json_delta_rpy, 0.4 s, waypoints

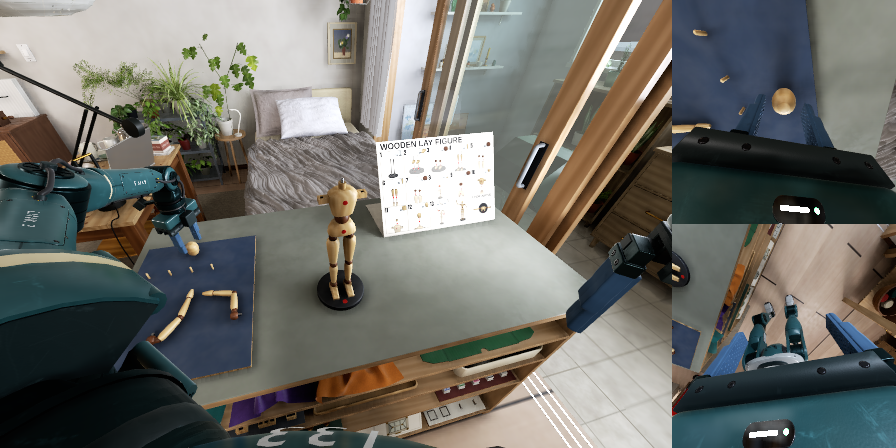R 326 -133 363, 0 0 -100, 0 -100 0, 110. L 363 700 56, 0 1 -100, 96 28 0, 50. Base. Head 31 38. Camera 103 45 570, 67 41 -62, 52 -86 0

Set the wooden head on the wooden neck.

{"right": {"position": {"x": 0.1, "y": 0.0, "z": 0.0}}, "left": {"position": {"x": -0.3, "y": 0.5, "z": -21.0}, "rotation": {"roll": 0.2, "pitch": 0.1, "yaw": -0.3}}, "base": {"forward": 0.1, "left": -0.1, "turn_left": 0.0}}
